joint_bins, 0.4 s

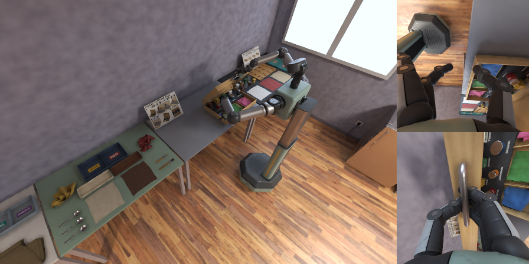R joints 120 18 -119 94 -58 -12 -15, 715 -81 438, 65 0 -76, -76 0 -65, 0, tips 0 -3 143, 23 1 146, 0 8 149, -23 1 145. L joints 84 72 -95 113 -71 5 -50, 449 325 234, 0 -24 -97, 100 -1 0, 39, tips 0 29 145, 23 -99 132, 0 -27 147, -23 -103 129. Torso joints 890. Base. Camera -358 1442 1618, 48 -43 -76, -67 -74 -1

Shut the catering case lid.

128 134 125 160 126 110 150 0 128 128 128 128 128 128 128 128 128 128 128 128 128 128 128 128 128 128 128 79 128 128 128 128 128 128 128 128 128 128 128 128 129 128 128 128
